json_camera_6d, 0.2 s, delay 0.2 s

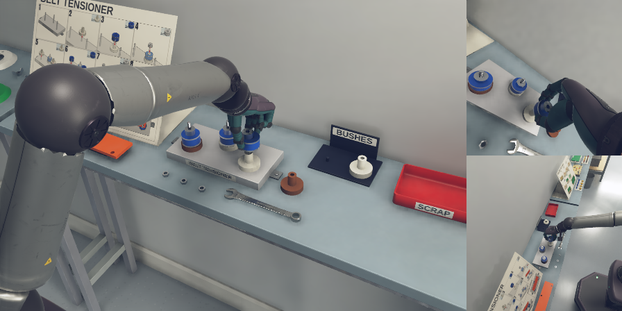R 29 -38 1081, 5 77 64, 51 -57 64, 29, tips 15 23 124, 24 65 125, 7 70 125, -10 43 56, -22 42 51. Base. Camera 1641, -6 -77 -64
{"arm": {"position": [0.029, -0.038, 1.081], "rotation": [-0.858, -0.292, 0.423, 0.511, -0.572, 0.642], "gripper": 0.029, "thumb": [0.015, 0.023, 0.124], "index": [0.024, 0.065, 0.125], "middle": [0.007, 0.070, 0.125], "ring": [-0.010, 0.043, 0.056], "little": [-0.022, 0.042, 0.051]}, "base": [0.000, 0.000, 0.000]}

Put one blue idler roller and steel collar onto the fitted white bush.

{"arm": {"position": [0.027, -0.026, 1.092], "rotation": [-0.858, -0.291, 0.423, 0.510, -0.573, 0.642], "gripper": 0.015, "thumb": [0.018, 0.054, 0.114], "index": [0.022, 0.054, 0.121], "middle": [0.006, 0.053, 0.119], "ring": [-0.011, 0.043, 0.056], "little": [-0.021, 0.041, 0.051]}, "base": [0.000, 0.000, 0.000]}
